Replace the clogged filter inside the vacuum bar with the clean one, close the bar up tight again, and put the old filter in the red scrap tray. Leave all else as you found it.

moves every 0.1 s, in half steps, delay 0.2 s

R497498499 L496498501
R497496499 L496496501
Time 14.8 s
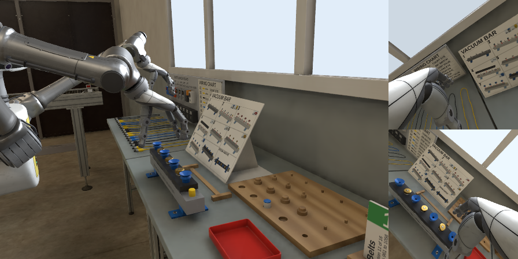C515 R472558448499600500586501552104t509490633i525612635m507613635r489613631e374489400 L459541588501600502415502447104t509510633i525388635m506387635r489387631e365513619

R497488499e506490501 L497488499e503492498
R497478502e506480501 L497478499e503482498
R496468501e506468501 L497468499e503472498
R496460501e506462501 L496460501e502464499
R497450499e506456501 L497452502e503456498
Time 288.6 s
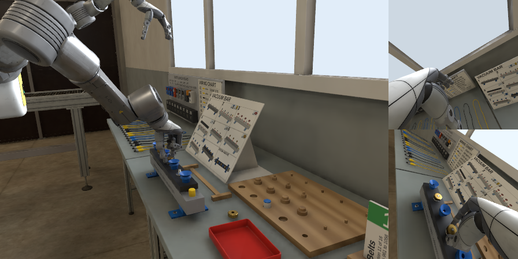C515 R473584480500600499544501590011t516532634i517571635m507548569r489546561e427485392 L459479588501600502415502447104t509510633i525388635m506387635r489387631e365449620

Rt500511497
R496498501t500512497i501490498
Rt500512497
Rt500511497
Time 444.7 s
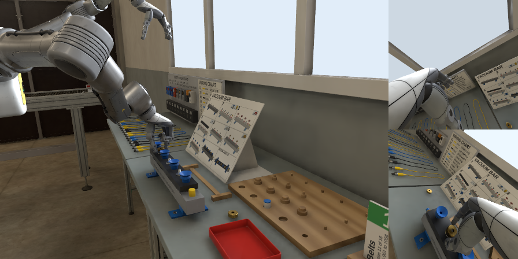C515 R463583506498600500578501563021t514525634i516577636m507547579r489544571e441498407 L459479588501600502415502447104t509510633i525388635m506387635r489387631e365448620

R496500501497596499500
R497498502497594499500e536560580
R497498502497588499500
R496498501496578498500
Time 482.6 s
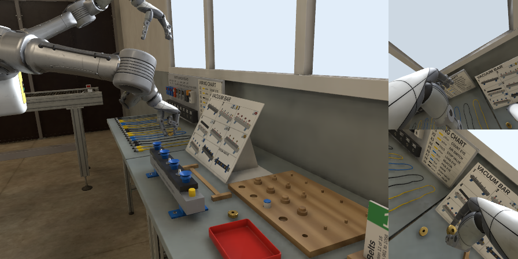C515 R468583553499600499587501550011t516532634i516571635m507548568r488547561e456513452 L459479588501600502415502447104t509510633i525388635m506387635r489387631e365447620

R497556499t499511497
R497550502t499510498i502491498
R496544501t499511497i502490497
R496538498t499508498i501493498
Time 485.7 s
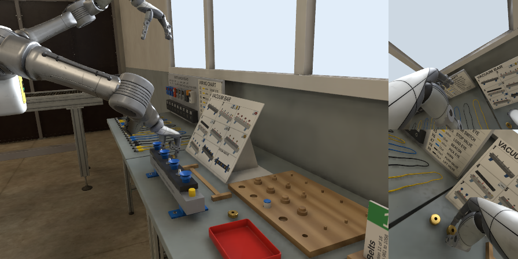C515 R468607553499600500587501550012t515532634i516571635m507548572r489545564e452527454 L459479588501600502415502447104t509510633i525388635m506387635r489387631e365447620

R497506499t498505499
R497498499t498506498i501494499
Rt498507498m500500499r500500499
Rt498507498
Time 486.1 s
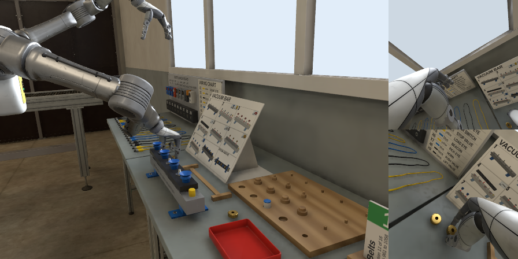C515 R468607553499600500587501550011t515532634i517571635m507548572r489545564e452527454 L459479588501600502415502447104t509510633i525388635m506387635r489387631e365447620

Rt498507498
Rt498507498m500500499r500501499
Rt498507498
Rt498505499i500495499
Rt499502500i500498500r500499500
Rt500499500i500501500m500500501
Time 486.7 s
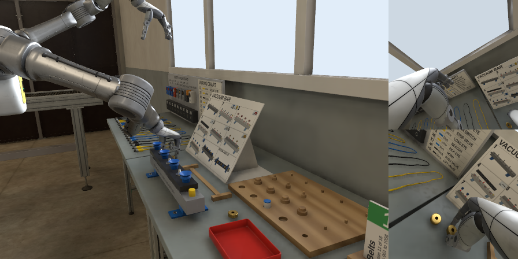C515 R468607553499600500587500550011t516532634i517571635m507548570r489546563e452527454 L459479588501600502415502447104t509510633i525388635m506387635r489387631e365447620

hold
Rt500499500i500501500
Ri500501500
Rt499497500i500503500
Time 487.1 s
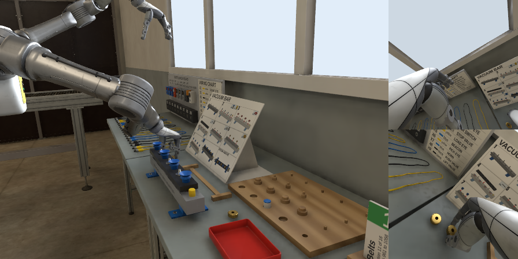C515 R468607553499600500587500550013t515530634i517572635m507547571r489545563e452527454 L459479588501600502415502447104t509510633i525388635m506387635r489387631e365447620

Rt499494500i500508500m500500502r500500503
Rt499492500i500510500m500499505r500499505
Ri500509500m500500506r500499506
Ri499506500m500500506r500499505
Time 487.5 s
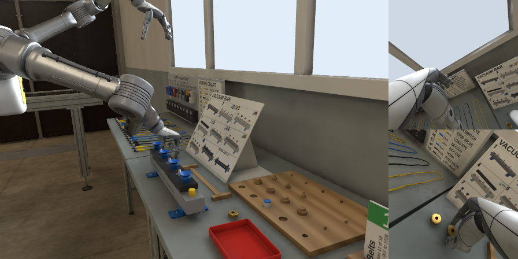C515 R468607553499600500587501550020t515526634i517577635m507547572r489545564e452527454 L459479588501600502415502447104t509510633i525388635m506387635r489387631e365447620

hold
Rt500499500i500498500r500500502
Ri500499500m499500501
Ri500496500
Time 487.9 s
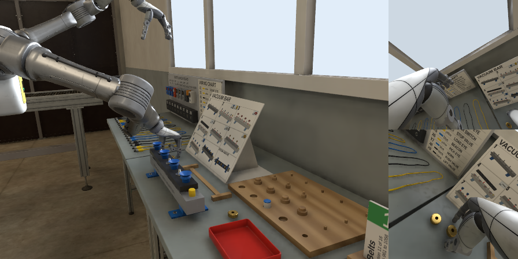C515 R468607553499600500587501550027t514522634i516584635m507547579r489544571e452527454 L459479588501600502415502447104t509510633i525388635m506387635r489387631e365447620

Rt500504500i500496500
Rt501508499i501492499m500500497r500500498
Rt501511498i501490498r500500497
R500494500t500505499i501493499m501500496r500500497
R500488500t499493501i499505501m500500502r500500502
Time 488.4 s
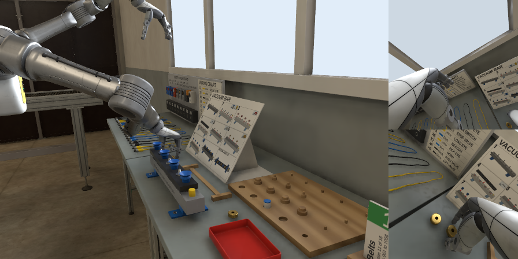C515 R468607553499600500587501550016t515529633i517576635m506547577r489544569e452528454 L459479588501600502415502447104t509510633i525388635m506387635r489387631e365447620

R497498499
hold
Rm500500502
hold
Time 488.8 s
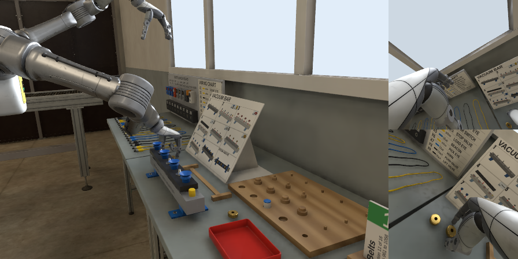C515 R468607553499600500587501550025t514523634i516580635m507547579r489544571e452528454 L459479588501600502415502447104t509510633i525388635m506387635r489387631e365447620

Rt500499500
hold
Rt500498500i500502500m500500501
Rt498491502i501510502m499501514r500498507
Rt497484502i503517502m498518539r499504532
Rt496477500i507526499m498543550r499528554
Rt497479498i504520498m499557537r500565550
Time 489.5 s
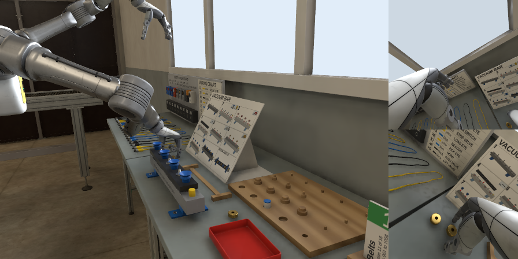C515 R468607553499600500587500550041t512513636i517591637m506548598r488541582e452528454 L459479588501600502415502447104t509510633i525388635m506387635r489387631e365447620

Rt498485497i505513498m502544516r501564527
Ri503505499
Rm501512500r500515498
hold
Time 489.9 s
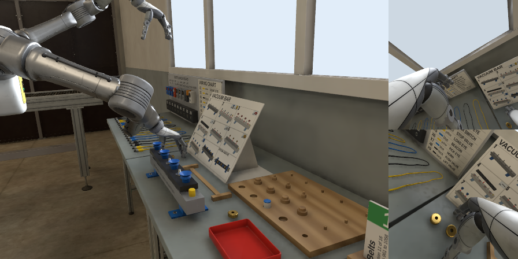C515 R468607553499600500587501550101t509491633i524611635m506606636r489609633e452528454 L459479588501600502415502447104t509510633i525388635m506387635r489387631e365447620

hold
hold
R498496501t500502500m500499500r500499500
R498494501t501505501i500496501m500496500r500496500
R498488501t501508500i500493500m500492500r500493500
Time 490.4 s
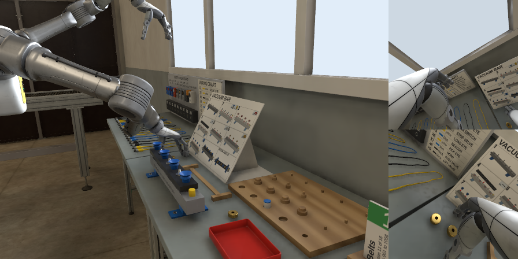C515 R468607553499600500587501550104t509490633i525612635m506612635r489613631e452528454 L459479588501600502415502447104t509510633i525388635m506387635r489387631e365447620

R498478501t502510500i500490500m500490500r500490500
R498468501t501506500i500491500m500490500r500489500
R498458501t501504500i500496500m500495500r500495500
R497450499i501500500m501500500r500496500
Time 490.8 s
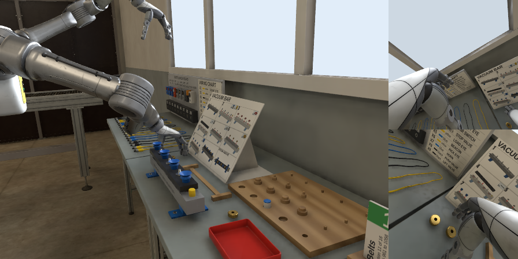C515 R468604553499600500587500550086t510501634i525603635m506603635r489604631e453526454 L459479588501600502415502447104t509510633i525388635m506387635r489387631e365447620

R497444499t500506500i500498500m501500500e512462499
R496438498t500502500i500499500m500498500r500499500
R497428499500502500500t500502500m500499500
R496424498t500499500i500499500m500498500
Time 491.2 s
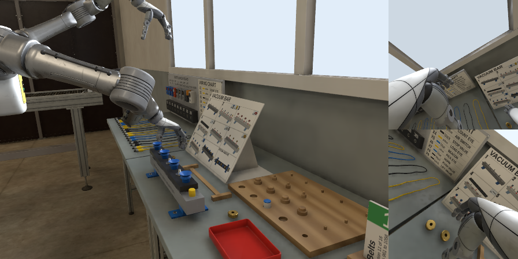C515 R468594553500600500587500550079t511505634i525599636m507600635r489598631e455519452 L459479588501600502415502447104t509510633i525388635m506387635r489387631e365447620

R498422487498504501500t500499500m500499500
R500424471498504501500e509446477
R502440447500504500500
R503460427500504500500
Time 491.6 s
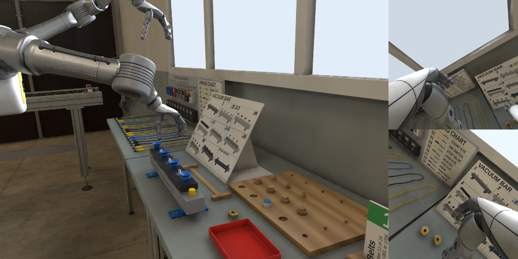C515 R468579551499600500588501548077t511505634i525598636m507598635r489599631e456509449 L459479588501600502415502447104t509510633i525388635m506387635r489387631e365447620

R504480410498506501500
R503490406498506501500
R503496406500506500500e474472421
R504500407500506500500
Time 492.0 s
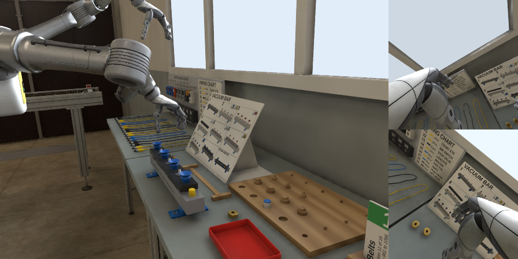C515 R469572535499600500589500545077t511505634i525598636m507598635r489599631e453503432 L459479588501600502415502447104t509510633i525388635m506387635r489387631e365448620

R504502407498508501500
R504502407498508501500
R502500408497506499500
R502500411500506500500
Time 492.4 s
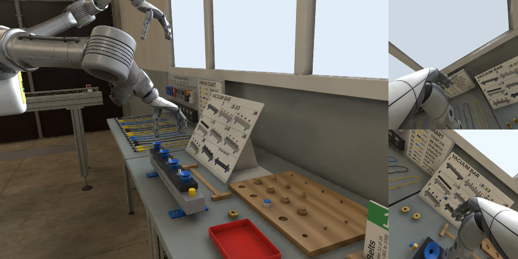C515 R470572516499600501591500541077t511505634i525598636m507598635r489599631e446497416 L459479588501600502415502447104t509510633i525388635m506387635r489387631e365447620

R501498417500506500500
R503498423
R503500430498504501500
R505502436498504501500
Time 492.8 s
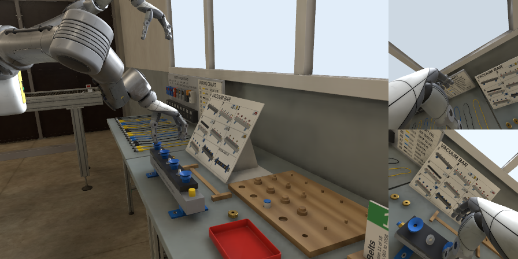C515 R471572498500600501593500537077t511505634i525598636m507598635r489599631e437490402 L459479588501600502415502447104t509510633i525388635m506387635r489387631e365447620

R504508446500504500500e475474474
R503516454
R500522468
R499524481
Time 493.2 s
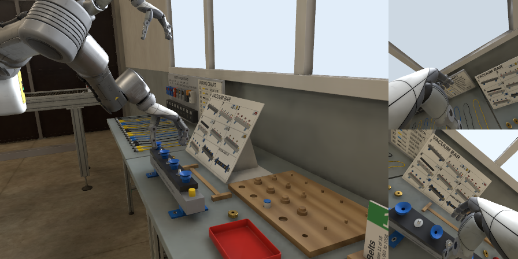C515 R473574486499600500594500535077t511505634i525598636m507598635r489599631e431484396 L459479588501600502415502447104t509510633i525388635m506387635r489387631e365447620

R499518491
R497512499
hold
R496500501
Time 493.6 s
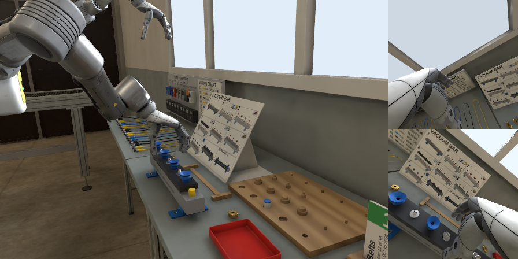C515 R473578482499600500594501535077t511505634i525598636m507598635r489599631e430486395 L459479588501600502415502447104t509510633i525388635m506387635r489387631e365447620

hold
hold
R498502501t500502500i500499500m500498500r500498500
R498506501500502500500t501505500i500496500m500495500r500495500
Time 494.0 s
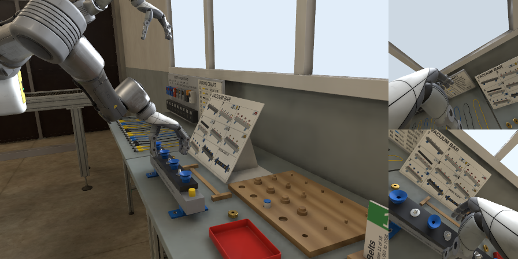C515 R473579482499600500594501535077t511505634i525598636m507598635r489599631e430486395 L459479588501600502415502447104t509510633i525388635m506387635r489387631e365447620

R497512502i500496500m500495500r500495500
R496518501i500496500
R497522499t500504500
R497524499t500501500i500499500
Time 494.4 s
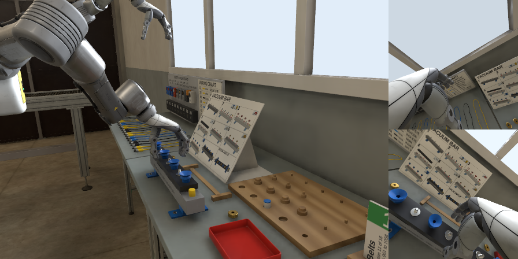C515 R473582482499600500594501534068t512509634i525594636m507593635r489594631e431488396 L459479588501600502415502447104t509510633i525388635m506387635r489387631e365447620

R496524501i500499500
R496522501t500498500
R496516501500502500500t500499500
R496510501
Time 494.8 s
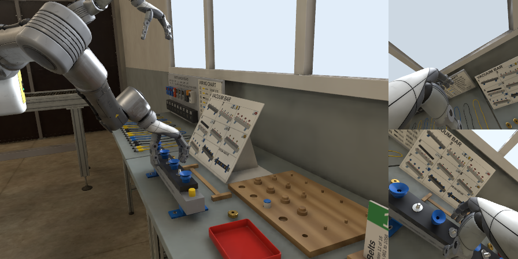C515 R473587482499600500594501534066t512510634i525593636m507593635r489594631e432492396 L459479588501600502415502447104t509510633i525388635m506387635r489387631e365447620

hold
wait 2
Rt501504500i500497500m500497500r500496500
Rt501505500i500495500m500495500r500495500
Rt501505500m500495500r500495500
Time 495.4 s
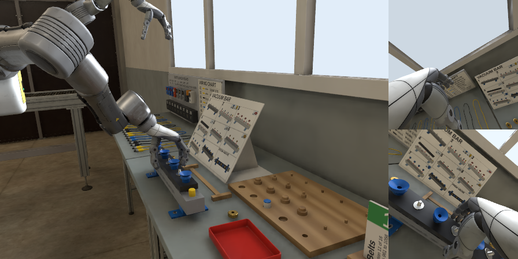C515 R473589482499600500594501533067t512510634i525592636m507593635r489593631e432493397 L459479588501600502415502447104t509510633i525388635m506387635r489387631e365447620

Rt501504500i500495500m500495500r500495500
Rt501504500i500495500m500495500r500495500
Rt501504500i500495500m500495500r500495500
Rt501504500i500495500m500495500r500495500
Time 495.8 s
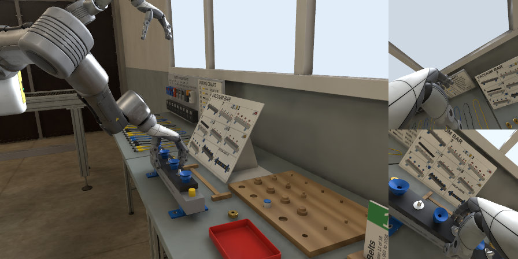C515 R473589482499600500594501533055t513516634i525586636m506586635r489587631e432493397 L459479588501600502415502447104t509510633i525388635m506387635r489387631e365447620

Ri500499500m500501500r500495500
Rt500507499i500496499m500498499r500499500
Rt502524495i499487497m500493498r500497499
Rt504538489i498478495m500488497r500494499
Rt504540487i498476495m500487497
Rt504541487i498475494m499486497
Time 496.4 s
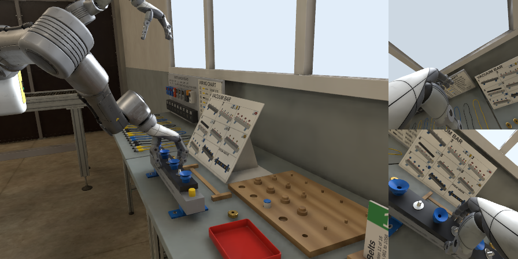C515 R473589482499600500594501533046t514520634i525582635m507583635r489583631e432493397 L459479588501600502415502447104t509510633i525388635m506387635r489387631e365447620

Rt504541487r500493499
Rt504541486
Rt504541486
Rt504541486
Rt504541486
Rt504541486
Rt504541486
Rt504541486
Rt503541486
Rt503541486
R497496499t503541486
R497494499499500498500t503541486
R497492499t503541486m500486496
R497490499t503541486
Rt503541486
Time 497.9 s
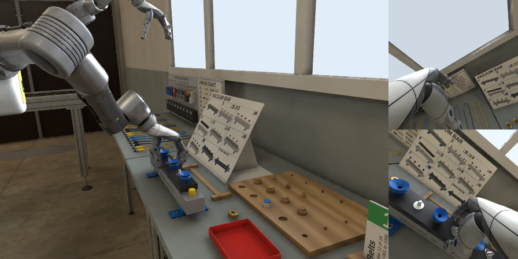C515 R473588482499600500594501533046t514520634i524582635m506582635r489583631e432493397 L459479588501600502415502447104t509510633i525388635m506387635r489387631e365447620

R498490501500498500500t503541486
R498490501t503541486
Rt503541486
Rt503541486
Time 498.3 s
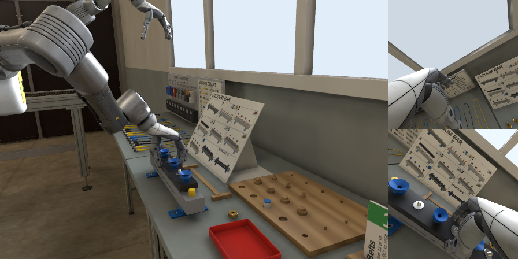C515 R473588482499600500594501534046t514520634i524582635m506582635r489583631e432492396 L459479588501600502415502447104t509510633i525388635m506387635r489387631e365447620

Rt503541486
Rt503541486
Rt503541486
Rt503541486
Rt502541486
Rt502541486
Rt502541485
Rt502541485
Rt502541486
Rt502541486
R496494501t502541486
Rt502541486
R497492499t502541486
R497490499t502541486
R496488501t502541485
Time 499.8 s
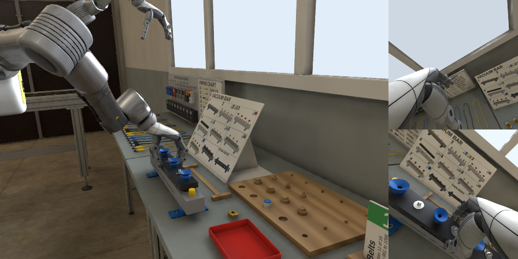C515 R473587482499600500594501534046t514520634i524582635m506582635r489583631e432492396 L459479588501600502415502447104t509510633i525388635m506387635r489387631e365447620

R496488501t502541485
R496486501t502541486
R497486499t502541486
R497484499t501541486
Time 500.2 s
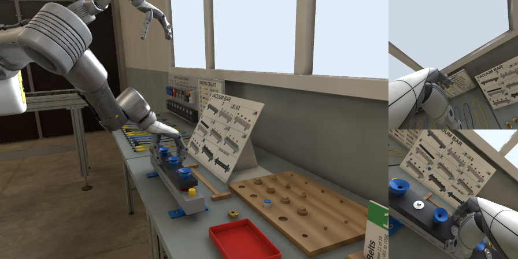C515 R472586482499600500594501534046t514520634i524582635m506582635r489583631e432491396 L459479588501600502415502447104t509510633i525388635m506387635r489387631e365447620

R496484501t501541486
R496484501t501541486
R496484501t501541486
R497482499t501541486
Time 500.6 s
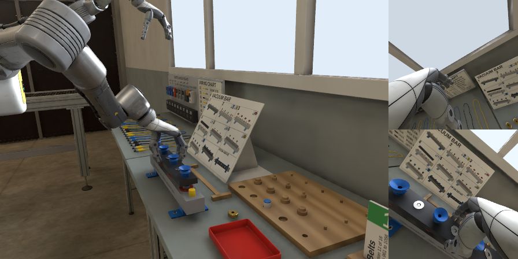C515 R472584482499600500594501534046t514520634i524582635m506582635r489583631e431490396 L459479588501600502415502447104t509510633i525388635m506387635r489387631e365447620

R497482499t501541486
R497482499t501541485
R497484499t501541485
R497484499t501541485
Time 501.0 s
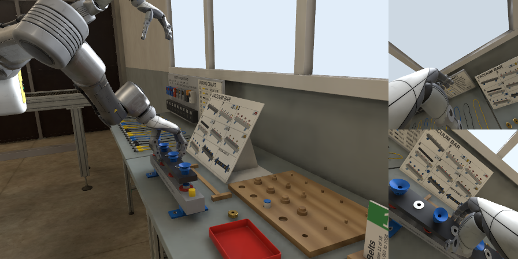C515 R472581482499600500594501534046t514520634i524582635m506582635r489583631e431488395 L459479588501600502415502447104t509510633i525388635m506387635r489387631e365447620

R498482501t501541485i499476494
R498482501t501541485
R496486501t501541485
R496488501t501541485
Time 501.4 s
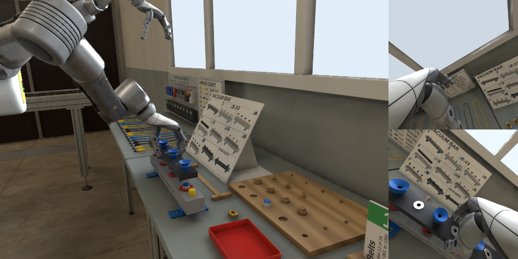C515 R473579482499600500594501534046t514520634i525582635m506582635r489583631e430486395 L459479588501600502415502447104t509510633i525388635m506387635r489387631e365447620

R496486501t501541485
R497484499t501541486
R497486499t501541486
R498488501t501541486
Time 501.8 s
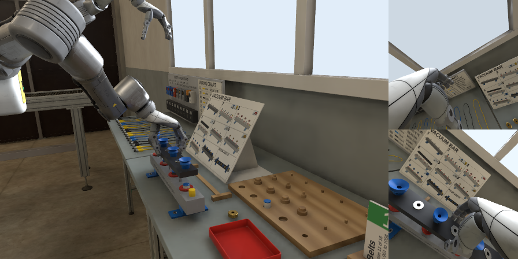C515 R472577482499600500594501534046t514520634i525582635m507582635r489583631e430485395 L459479588501600502415502447104t509510633i525388635m506387635r489387631e365447620

Rt501541485
Rt500541485
Rt500541485
R496494501t500541485
Rt500541485
Rt500541486
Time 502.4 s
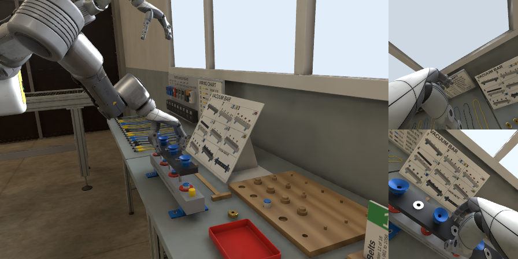C515 R473576482499600500594501534046t514520634i525582635m507582635r489583631e430485395 L459479588501600502415502447104t509510633i525388635m506387635r489387631e365447620

R498494501t500541486
R501494502t500541486
R505494504t500541485
R511496505t500541485
R516496509t500541485
R521494510t500541486e514500513
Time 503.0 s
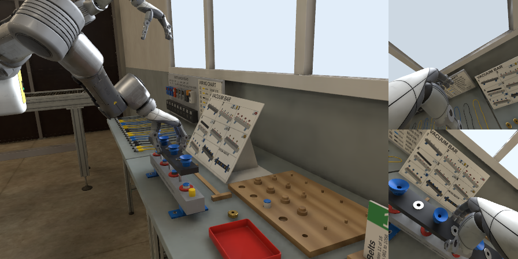C515 R474576482499600500594501534046t514520634i525582635m507582635r489583631e430485395 L459479588501600502415502447104t509510633i525388635m506387635r489387631e365447620

R525494512t500541486
R529494514t500541485
R532494514t500541485
R537492515t500541485
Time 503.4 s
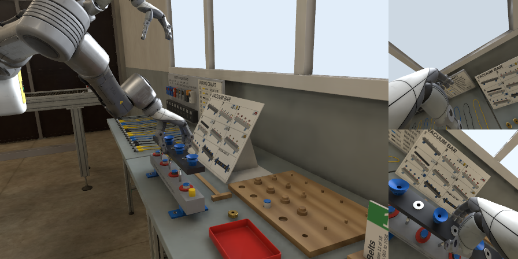C515 R479577484499600500594501534046t514520634i525582635m507582635r489583631e433486398 L459479588501600502415502447104t509510633i525388635m506387635r489387631e365448620

R539492517t500541486
R540494519t500541486
R541496518t500541485
R542498519t500541485
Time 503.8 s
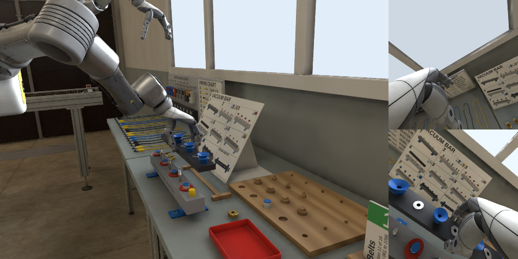C515 R487577487498600500594502534046t514520634i525582635m507582635r489583631e436488401 L459479588501600502415502447104t509510633i525388635m506387635r489387631e365448620

R539506517t500541485
R536518517t500541485
R528528512t500541485
R517536507t500541486e516530523
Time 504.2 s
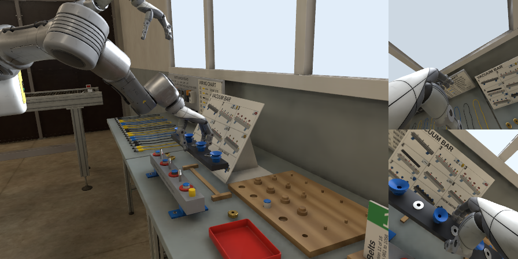C515 R496578491498600500594501534046t514520634i525582635m507582635r489583631e440492406 L459479588501600502415502447104t509510633i525388635m506387635r489387631e365448620

R505540504t500541486
R500540500t500541485
R497538499t500541485
R497532502t500541485
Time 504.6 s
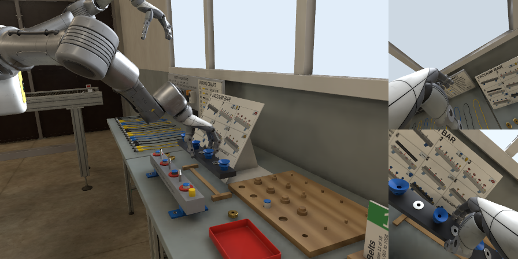C515 R500587493498600500594502534046t514520634i525582635m507582635r489583631e442498409 L460479588501600502415502447104t509510633i525388635m506387635r489387631e365447620

R497530502t500541486
R496526501t500541486
R494524499t500541485e504518509
R496516498t500541485
